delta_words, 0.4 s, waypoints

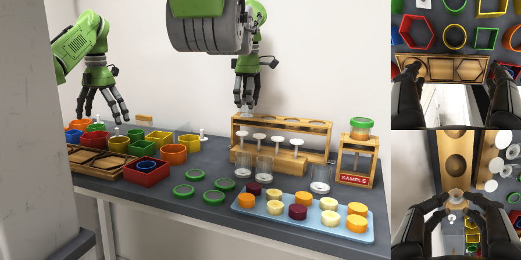R 157 230 964, 0 100 0, -44 0 -90, 25, tips 19 -19 146, 18 22 147, -18 21 146, -18 -19 146. L -283 249 906, 0 100 0, 90 0 -44, 126, tips 18 74 147, 18 -74 147, -18 -74 147, -18 74 147. Base. Camera 387, -1 31 95, 100 2 0

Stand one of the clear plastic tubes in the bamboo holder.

R down 10 tipaway 0 close 15t499508498i501486496m501488496r501511497 L right 1 down 1 away 1 B500500500
